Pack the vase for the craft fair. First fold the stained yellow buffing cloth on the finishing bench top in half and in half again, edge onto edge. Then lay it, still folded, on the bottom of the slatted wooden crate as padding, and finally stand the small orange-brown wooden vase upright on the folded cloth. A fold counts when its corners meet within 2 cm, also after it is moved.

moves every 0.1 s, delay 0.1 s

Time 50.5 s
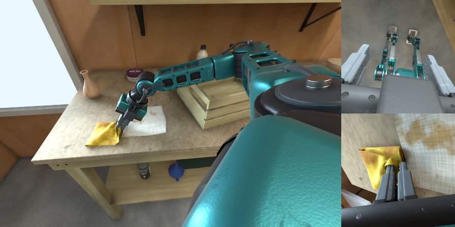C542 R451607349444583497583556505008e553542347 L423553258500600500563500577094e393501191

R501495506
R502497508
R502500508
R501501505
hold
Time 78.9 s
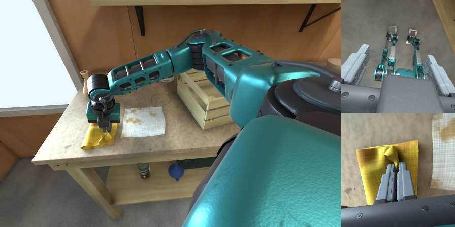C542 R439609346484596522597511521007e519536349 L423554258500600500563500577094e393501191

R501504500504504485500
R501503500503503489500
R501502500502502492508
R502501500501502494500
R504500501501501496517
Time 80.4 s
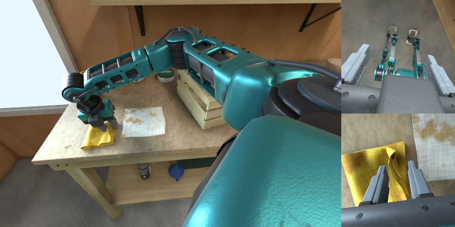C542 R442603346505597523598491515035e510533346 L423554258500600500563500577094e393501191

R479481494492500500500
R468488489488499501500
R464496488488499501500
R467502489490500501500
R475503491493500501500
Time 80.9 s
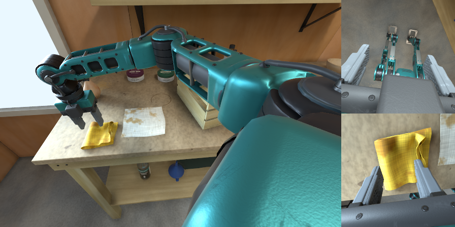C542 R427599341504600505598495517054e497534341 L423554258500600500563500577094e393501191

R484503494495500501500
R492502498
hold
hold
hold
R505502506500500500489
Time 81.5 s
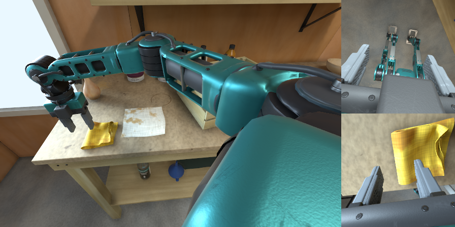C542 R422600339503600501598497518054e493535339 L423554258500600500563500577094e393501191

R511503512500500501473
R514505515
R515505516499500502461
R515507515
R515508514500500501500
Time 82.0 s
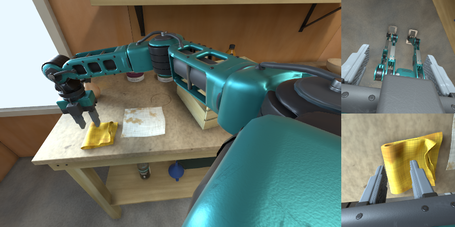C542 R430603347501600500598499518027e502537343 L423554258500600500563500577094e393501191

R513511510
R511513506
R511512504
R512508504
R512506504
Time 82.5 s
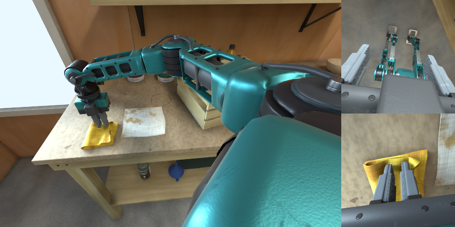C542 R436608351500600500598500518015e508539345 L423554258500600500563500577094e393501191

R512505503
R509505502
R506506501
hold
R501500501500500500503
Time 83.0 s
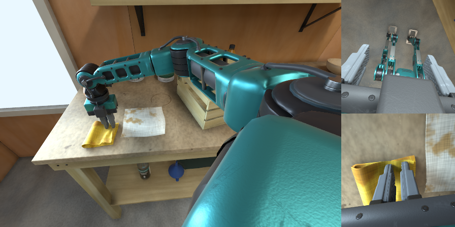C542 R440611352500600500598500518014e512540347 L423554258500600500563500577094e393501191

R500493500
R499485499500500500513
R494478496
R489477492500500499522
R481482487500500498500
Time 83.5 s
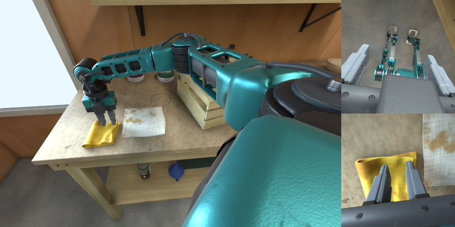C542 R438602350501600500598499518036e510536346 L423554258500600500563500577094e393501191

R476489484500500498518
R473495482e471495488
R472500481500500499500
R477502484
R484503489
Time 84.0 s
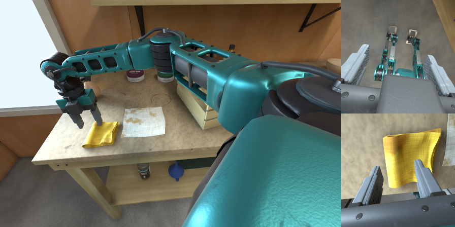C542 R425600341503600500598497518054e495535340 L423554258500600500563500577094e393501191

R492502495
hold
hold
hold
R503503500500502500500
R505505501500505500500
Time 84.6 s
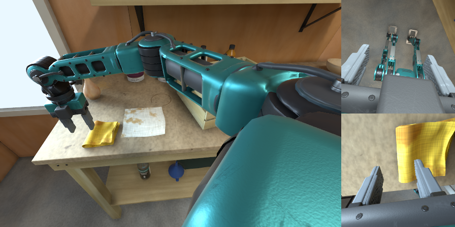C542 R423601339503600500599497517054e494535339 L423554258500600500563500577094e393501191

R507508502500508500500
R508510502500510500500
R507511501500507500500
R505511500500504500500
R502512500
